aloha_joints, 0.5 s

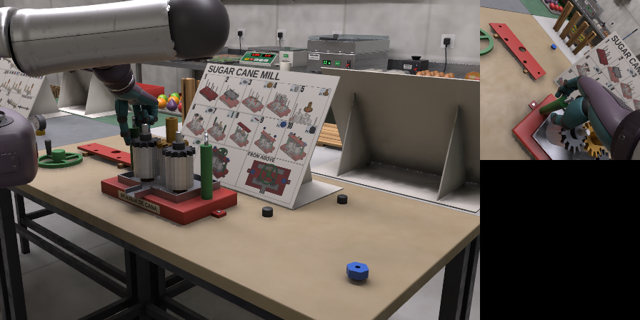R joints 34 84 84 128 -124 64 70, 419 233 121, 2 2 -100, 82 57 2, 35, tips 15 22 124, 24 72 125, 6 71 125, -10 41 63, -22 40 57. Torso joints 782. Base. Camera 2 -839 391, 53 80 -28, 83 -55 1
[0.592, 1.460, 1.473, 2.228, -2.173, 1.122, 1.221, 0.36, 0.015, 0.022, 0.124, 0.024, 0.072, 0.125, 0.006, 0.071, 0.125, -0.010, 0.041, 0.063, -0.022, 0.040, 0.057, 0.782, 0.000, 0.000, 0.000]

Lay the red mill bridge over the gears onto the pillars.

[0.482, 1.384, 1.583, 2.161, -2.046, 1.217, 1.267, 0.51, 0.015, 0.010, 0.124, 0.024, 0.084, 0.125, 0.006, 0.084, 0.125, -0.010, 0.041, 0.066, -0.021, 0.039, 0.059, 0.783, 0.000, 0.000, 0.000]
